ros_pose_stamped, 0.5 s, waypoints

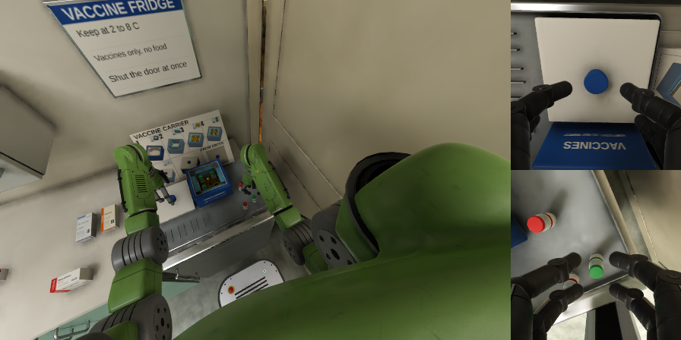R 435 -189 949, 0 0 -100, -43 -90 0, 27, tips 18 -21 147, 18 21 147, -18 22 147, -18 -21 147. L 590 182 968, 0 0 -100, 100 -1 0, 47, tips 18 31 147, 18 -32 147, -18 -69 147, -18 51 147. Base. Camera 98 -31 1660, 50 -25 -83, -44 -90 0
right_pose: {position: {x: 0.4346, y: -0.1893, z: 0.9491}, orientation: {x: -0.975, y: 0.222, z: 0.000, w: 0.001}}
right_gripper: {position: 0.0265}
right_thumb: {thumb_x: 0.0184, thumb_y: -0.0213, thumb_z: 0.1465}
right_index: {index_x: 0.0184, index_y: 0.0212, index_z: 0.1466}
right_middle: {middle_x: -0.0184, middle_y: 0.0216, middle_z: 0.1468}
right_ring: {ring_x: -0.0184, ring_y: -0.0214, ring_z: 0.1468}
left_pose: {position: {x: 0.5904, y: 0.1817, z: 0.9684}, orientation: {x: -0.710, y: -0.704, z: 0.002, w: 0.001}}
left_gripper: {position: 0.0467}
left_thumb: {thumb_x: 0.0184, thumb_y: 0.0312, thumb_z: 0.1467}
left_index: {index_x: 0.0184, index_y: -0.0315, index_z: 0.1469}
left_middle: {middle_x: -0.0184, middle_y: -0.0685, middle_z: 0.1466}
left_ring: {ring_x: -0.0184, ring_y: 0.0509, ring_z: 0.1469}
base: {forward: 0.0000, left: 0.0000, turn_left: 0.000}

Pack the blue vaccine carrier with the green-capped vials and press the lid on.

right_pose: {position: {x: 0.4352, y: -0.1902, z: 0.9085}, orientation: {x: -0.975, y: 0.222, z: 0.000, w: 0.001}}
right_gripper: {position: 0.0264}
right_thumb: {thumb_x: 0.0184, thumb_y: -0.0220, thumb_z: 0.1465}
right_index: {index_x: 0.0184, index_y: 0.0217, index_z: 0.1466}
right_middle: {middle_x: -0.0184, middle_y: 0.0222, middle_z: 0.1470}
right_ring: {ring_x: -0.0184, ring_y: -0.0213, ring_z: 0.1468}
left_pose: {position: {x: 0.5902, y: 0.1817, z: 0.9686}, orientation: {x: -0.710, y: -0.704, z: 0.002, w: 0.001}}
left_gripper: {position: 0.0465}
left_index: {index_x: 0.0184, index_y: -0.0321, index_z: 0.1466}
left_middle: {middle_x: -0.0184, middle_y: -0.0684, middle_z: 0.1466}
left_ring: {ring_x: -0.0184, ring_y: 0.0516, ring_z: 0.1470}
base: {forward: 0.0001, left: -0.0001, turn_left: 0.000}
